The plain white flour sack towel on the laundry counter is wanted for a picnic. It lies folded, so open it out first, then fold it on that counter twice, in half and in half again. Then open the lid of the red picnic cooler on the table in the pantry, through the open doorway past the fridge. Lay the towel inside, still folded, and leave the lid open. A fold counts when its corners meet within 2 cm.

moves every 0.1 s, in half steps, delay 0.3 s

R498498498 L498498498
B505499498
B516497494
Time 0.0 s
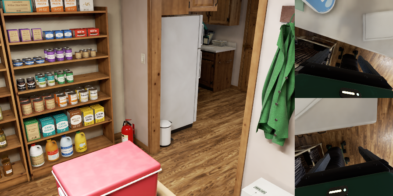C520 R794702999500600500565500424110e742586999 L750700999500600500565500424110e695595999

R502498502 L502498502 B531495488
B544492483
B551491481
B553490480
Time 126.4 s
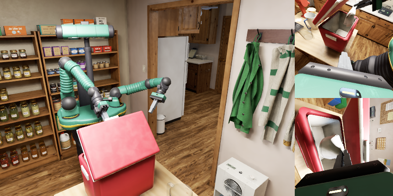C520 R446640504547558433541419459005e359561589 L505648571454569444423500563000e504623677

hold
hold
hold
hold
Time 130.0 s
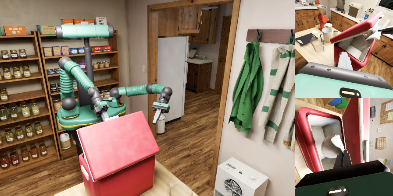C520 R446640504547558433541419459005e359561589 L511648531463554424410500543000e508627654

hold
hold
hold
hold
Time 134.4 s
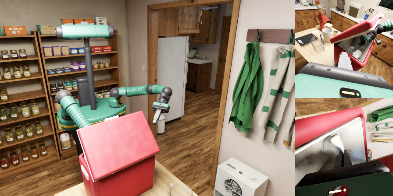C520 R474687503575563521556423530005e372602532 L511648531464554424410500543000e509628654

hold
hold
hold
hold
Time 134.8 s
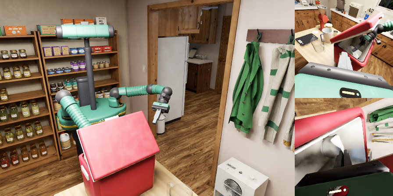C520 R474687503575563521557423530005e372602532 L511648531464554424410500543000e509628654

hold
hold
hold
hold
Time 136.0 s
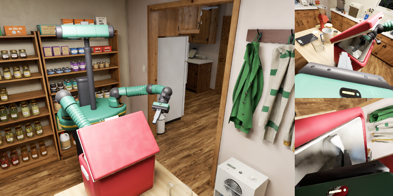C520 R474687503575563521557423530005e372602532 L511648531464554424410500543000e509628654

hold
hold
hold
hold
hold
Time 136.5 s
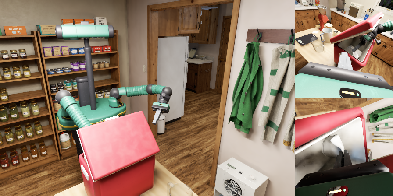C520 R474687503575563521557423530005e372602532 L511648531464554424410500543000e509628654

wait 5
R482518488500494504500
R466536474500490508500e520532490
R452536466496490510500e518524494
R446526464492494514500e514506502
R444520466486498518500e518492510
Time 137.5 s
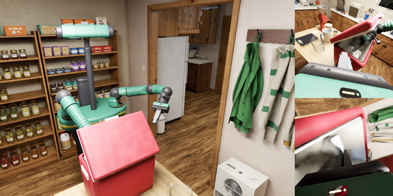C520 R473689502573564522557424531005e373604531 L511648531464554424410500543000e509628654

R448518470480498520500e526480522
R454518474476498522500e532476528
R458518476472498526500
R460522476472500528500
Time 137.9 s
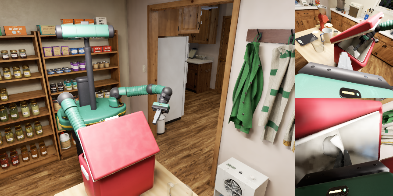C520 R463696494566572522562432538005e376605531 L511649530464554424410500543000e509628654

R462524474474500528500e544486534
R464528476476500530500e558498536
R466530478480500532500e566512538
R468532478482502534500e568524538
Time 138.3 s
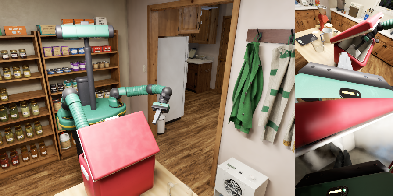C520 R454701489552585508572452549005e381599537 L511648531464554424410500543000e509628654

R470534476482502536500e570534536
R470534476482502536500e570544536
R468536478482502534500e568552536
R470542478482502534500e564566534
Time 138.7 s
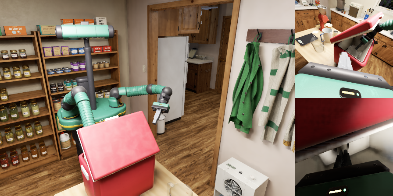C520 R447708484531595495580476554005e394600545 L511648531464554424410500543000e508629654

R470544478482502534500e558574532
R472544480482502532500e550578528
R476538482484500528500e534570518
R484522490490500518500
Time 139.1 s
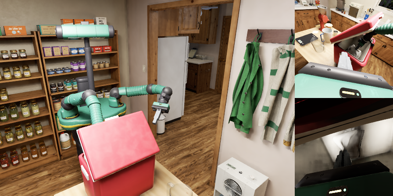C520 R441716478507598484584503555004e407610552 L511648531464554424410500543000e509628654

hold
hold
hold
R496498502
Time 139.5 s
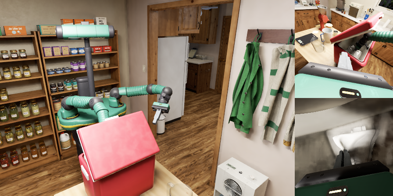C520 R437724475488596474581525553004e414623556 L511649531464554424410500543000e508628654

hold
hold
L500506500510490498500
L504514498522482498500
L504516496526478498500
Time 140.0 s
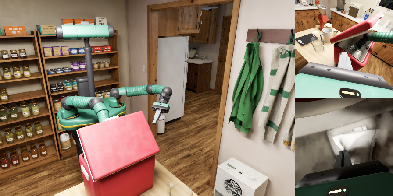C520 R436724475487596474581525553004e414623556 L511648531464554424410500543000e508628654

L502518496526476498500
L502518498526476498500
L504518500526478498500
L504518500526478498500
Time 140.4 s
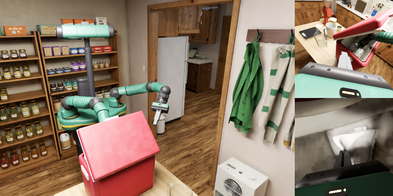C520 R436724475487596474581525552004e414623556 L512651530472564428406496533000e507621652

L504518500526478498500
L504516498526476498500
L504516500526476498500
L502516500526478498500
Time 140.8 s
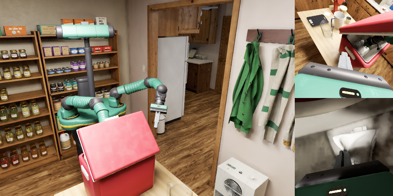C520 R436724475487596474581525553004e414623556 L514657529485578439401492514000e503608645

L502516502528478498500
L504516502528478498500
L504516500526478498500
L502516500526478498500
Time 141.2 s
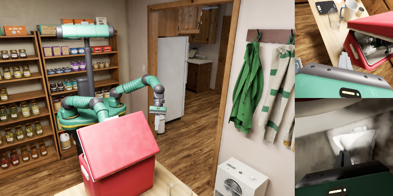C520 R436724475487596474581525553004e414623556 L515661529495589454400492495000e498602635

L500514502526476498500
L500514502526476498500
L500512502524480498500
L498508502516488498500
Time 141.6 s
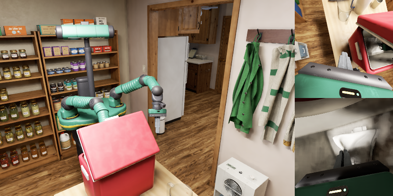C520 R436724475487596474581525553004e414623556 L517665529501595470402494480000e494602626

hold
hold
hold
hold
